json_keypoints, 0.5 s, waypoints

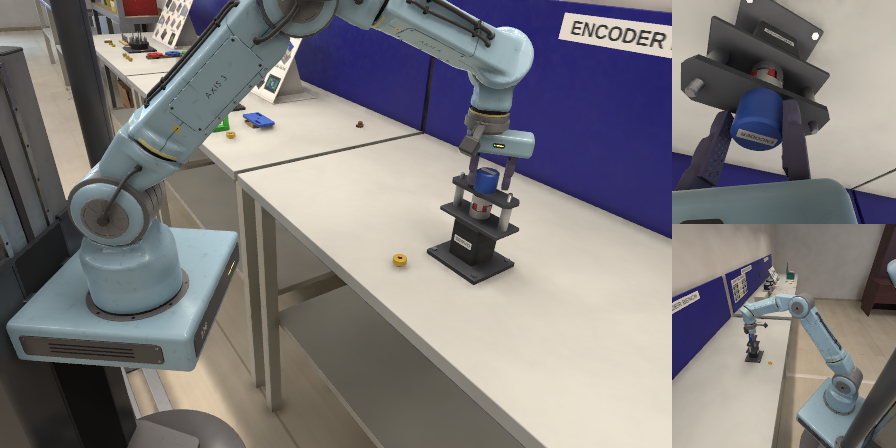R 631 129 167, 0 0 -100, -97 24 0, 45. Base. Camera 424 -626 497, -4 86 -50, 100 6 3
{"arm": {"points": [631.3, 129.7, 287.4, 662.1, 121.5, 167.3, 599.2, 137.0, 167.6]}, "base": [0.0, 0.0, 0.000]}

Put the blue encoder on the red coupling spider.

{"arm": {"points": [627.8, 130.0, 297.2, 659.3, 121.3, 177.1, 595.0, 137.1, 177.3]}}
